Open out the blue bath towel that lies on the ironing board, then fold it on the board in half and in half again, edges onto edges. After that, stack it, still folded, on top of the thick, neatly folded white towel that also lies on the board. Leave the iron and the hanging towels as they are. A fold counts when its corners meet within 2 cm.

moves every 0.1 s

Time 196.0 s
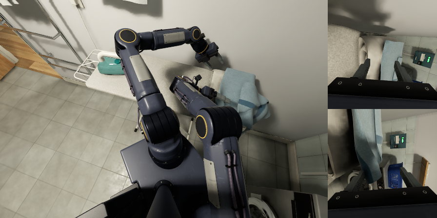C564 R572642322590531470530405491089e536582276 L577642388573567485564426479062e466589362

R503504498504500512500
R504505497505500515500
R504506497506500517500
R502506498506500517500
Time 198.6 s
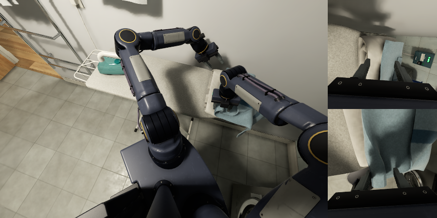C564 R574651322518598494593481470056e580561256 L577642388573567485564426479062e466589362

hold
R500500499
hold
R500501499501500500460
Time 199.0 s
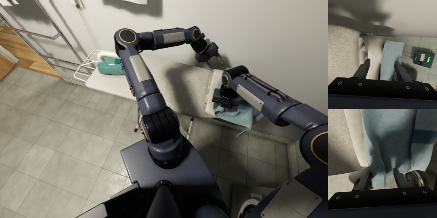C564 R574651322516599495594483470056e580561255 L577642388573567485564426479062e466589362

R498501499500500500460
R497500499500500500460
R495500500
R495500500500500500460
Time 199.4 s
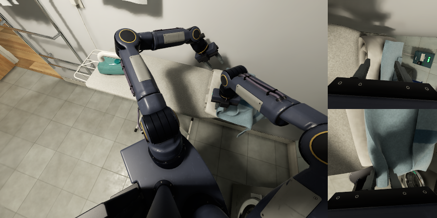C564 R573651323516599495594483470026e580561256 L577642388573567485564426479062e466589362

R495500500500500500490
R496501499500500500491
R497501499500500500492
R499500499500500500490
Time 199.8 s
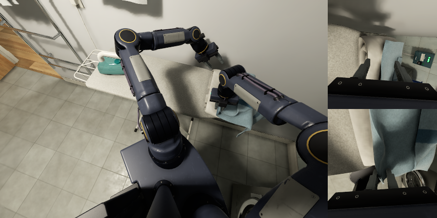C564 R572651323516599494594483470013e579561256 L577642388573567485564426479062e466589362

R500500499500500500490
R499501498500500500495
R499501498
hold
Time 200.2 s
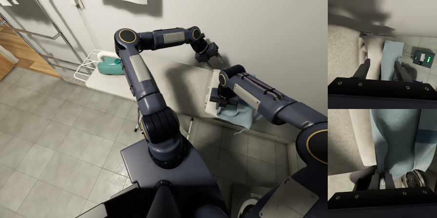C564 R572651323516599494594483470011e579561256 L577642388573567485564426479062e466589362

R500501499501500500495
R500501498501500500495
R499501498500500500500
hold
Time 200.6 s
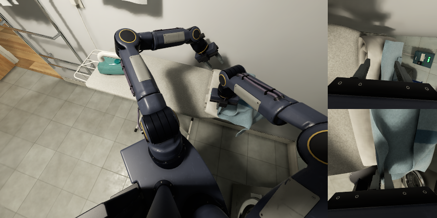C564 R572651323517598495594483470008e579561256 L577642388573567485564426479062e466589362

hold
hold
hold
R499501499
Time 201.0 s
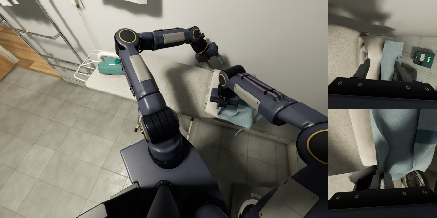C564 R572651323517598495594483470008e579561256 L577642388573567485564426479062e466589362

hold
hold
hold
hold
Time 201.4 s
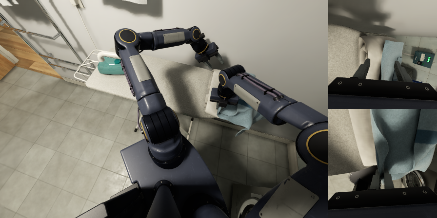C564 R572651323517598495594483470008e579561256 L577642388573567485564426479062e466589362

hold
hold
hold
L503500498502500503504
L507499496503499506500
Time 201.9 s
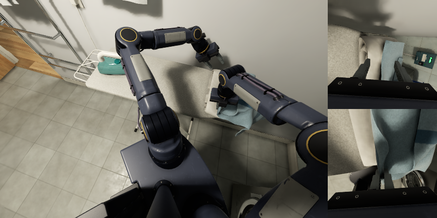C564 R572651323517598494594483470008e579561256 L578642388571569487566428478063e467588362

L512498494505499510500
L515497494506499514500
L516497495507499516500
L515497495507498516500
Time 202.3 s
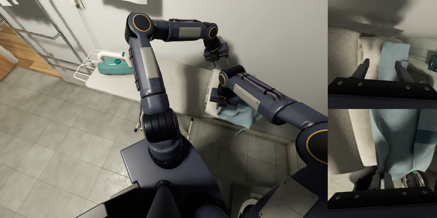C564 R572651323517598495594483470008e579561256 L585641386555583494579445474066e479575361

L516498494507498515500
L516500494508499515500e538485497
L516502494508499515500
L516503494508499515500
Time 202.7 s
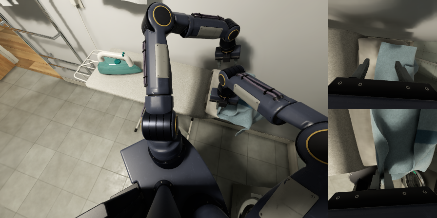C564 R572651323517598495594483470008e579561256 L592641384536593505590467470066e496567360

L517504493508500515500
L517505493507500515500
L515505494507499514500
L513504495507499512500
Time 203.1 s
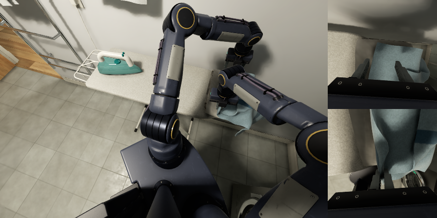C564 R571651323517598495594483470008e578561257 L599643382515598516595491469066e514567358

L510503496505500509500
L507502496503500507500
L503501497502500504500
hold
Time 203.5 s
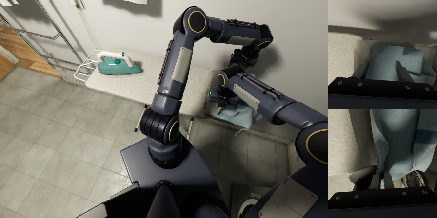C564 R571651323517598495594483470008e578561257 L601644382506598520595500469066e522568356

hold
L500505498
L501509498
L501514498
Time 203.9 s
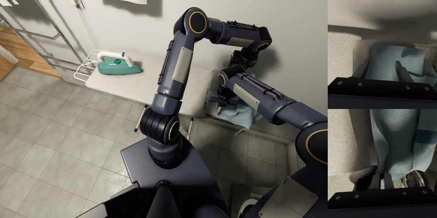C564 R571651323517598495594483470008e578561257 L602647381506598520595500469066e523569356

L502516498
L501515498
L501513498
L501509498
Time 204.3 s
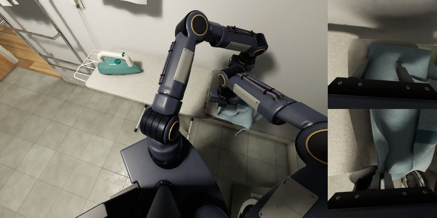C564 R571651323517598495594483470008e578561257 L602652381506598520595500469066e525571357

L501506499e501506503
Re504502500 L500503499
hold
hold
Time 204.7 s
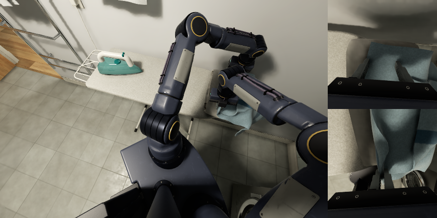C564 R571651323517598495594483470008e579562257 L603654381506598520595500469066e525573358

L499501499
L499502499
hold
L499502499
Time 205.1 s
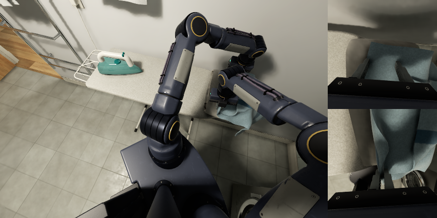C564 R571651323517598495594483470008e579562257 L603655381507598520595500468066e525573358

L499502499
hold
hold
L498501499500500500490
L496502500500500500490
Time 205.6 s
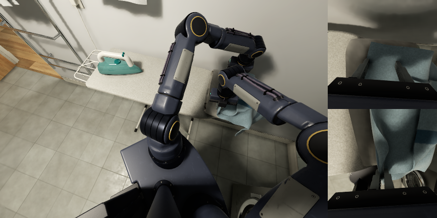C564 R571651323517598495594483470008e579562257 L602655381507598519595499468065e525573358

L493502501501500500490
L489502502501500501490
L488502502500500501490
L487502503500500501490
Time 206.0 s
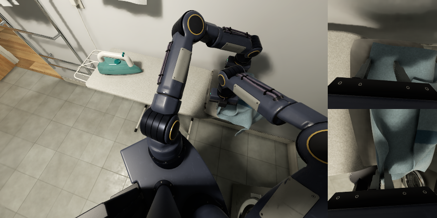C564 R571651323517598495594483470008e579562257 L599655382507598520595499468056e522572358

L488503503500499501490
L492503501500499501490
L495503500500500501490
L496503500501500501490
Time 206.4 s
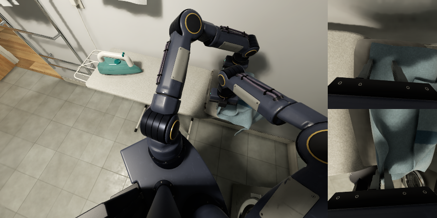C564 R571651323517598495594483470008e579562257 L596655383507598519595499469046e520571359

L497502499501500501490
L498502499500500501490
L498503499500500501490
L498503499500500501490
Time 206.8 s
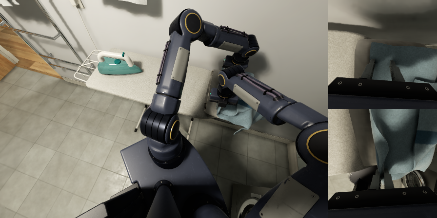C564 R571651323517598495594483470008e579562257 L596655383507598520595499469032e520571359

L498503499500500501490
L499503499500500501490
L499503499501500501490
L499503499501500500490
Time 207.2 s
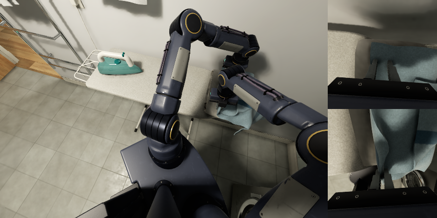C564 R572651323517598495594483470008e579562257 L596655383507598520595500469025e520571359

L499503499500500500490
L499503499500500500490
L499503499500500501490
L499503499500500501490
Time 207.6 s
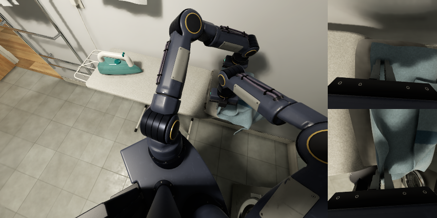C564 R572651323517598495594483470008e579562257 L596655383507598520595500469010e520571359

L499503498500500500495
L499503498500500500495
L500503499500500500495
hold
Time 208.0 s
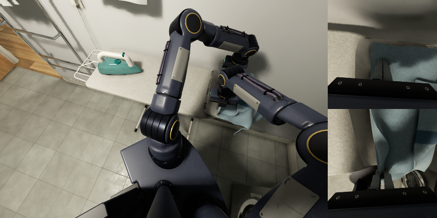C564 R572651323517598495594483470008e579562257 L596655384507598520595500469000e520571359

hold
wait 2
L500496498500500500516
L502491497
L511490494
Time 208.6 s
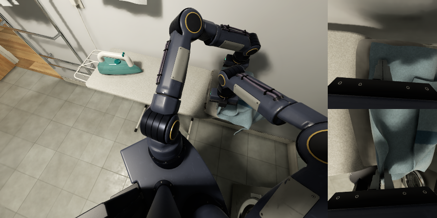C564 R572651323517598495594483470008e579562257 L596653383506598519595500469000e520570358

L520492490501500500500
L522499489
L519504490
L511508494
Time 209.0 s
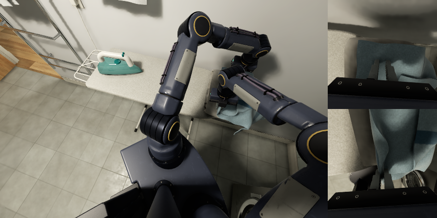C564 R571651323516598495594483470008e579562257 L605653379506598520595500469016e527572356

L503510497
L500507499
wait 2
L499502499
L499503499
